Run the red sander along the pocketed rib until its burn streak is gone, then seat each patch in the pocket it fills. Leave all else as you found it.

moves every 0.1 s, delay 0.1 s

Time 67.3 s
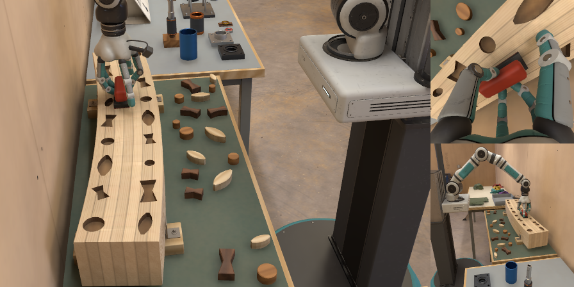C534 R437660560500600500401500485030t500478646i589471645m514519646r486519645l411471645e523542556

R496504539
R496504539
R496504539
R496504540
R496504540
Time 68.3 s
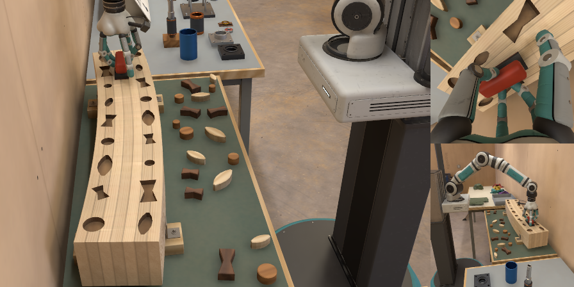C534 R431660601500600500401500485030t500478646i589471645m514519646r486519646l411471645e518552573

R496504539
R496505538500501500500
R496505538
R496504536
R497505531
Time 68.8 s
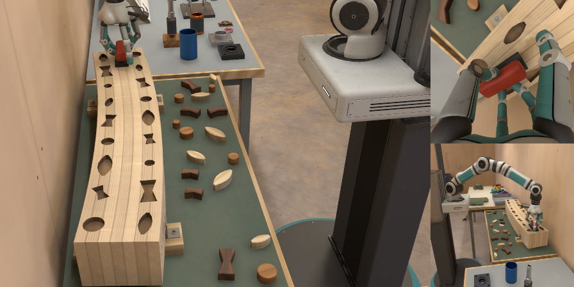C534 R428660621500600500401500486030t500478646i589471645m514519646r486519646l411471645e515560583

R498505524
R499505517
R500505510
hold
R501505501m495479489r503480490
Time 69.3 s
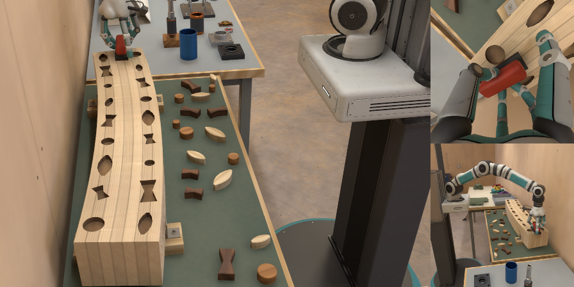C534 R427660628500600500401500486030t500478646i589471645m514519646r486519646l411471645e514565586

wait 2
Rl490497494
Rl489496493
Rl488496493
Rl489496492
Rl490497492
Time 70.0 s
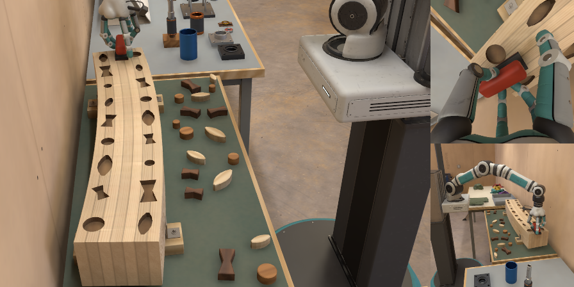C534 R427660628500600500401500486030t500478646i589471645m514519646r486519645l400468639e514565586

Rl491497493
Rl493498494
hold
hold
R501497500
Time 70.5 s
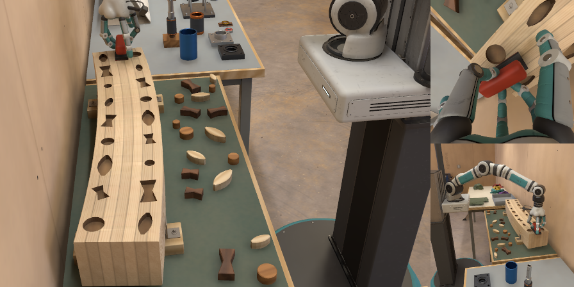C534 R427660628500600500401500486030t500478646i589471645m514519646r486519645l389464630e514565586

R502495499
R507490492
R514485482
R523484470500497501500
R530490462500495500500
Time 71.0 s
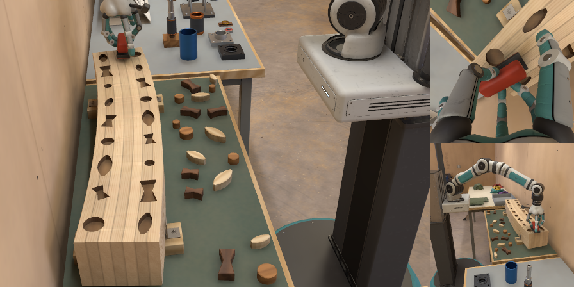C534 R431656624500600500401500485031t500477647i589471645m514519646r486519645l389464630e519555582

R533495458500493500500
R533498457500491500500
R533500457500490499500
R533501457500490499500
R533502457500491500500
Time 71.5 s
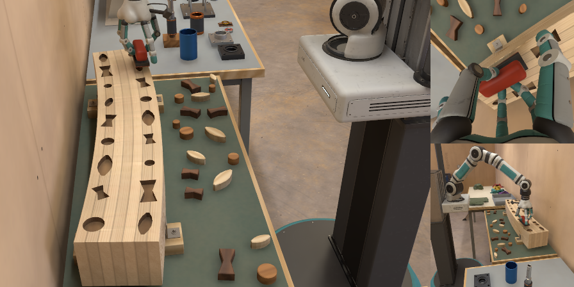C534 R448655601500600500405500470031t500477647i589471645m514519646r486519645l389464630e531537571

R533503457499491500500
R533504457499490499500
R532505457500490499500
R531505457500490500500
R530506456499491500500
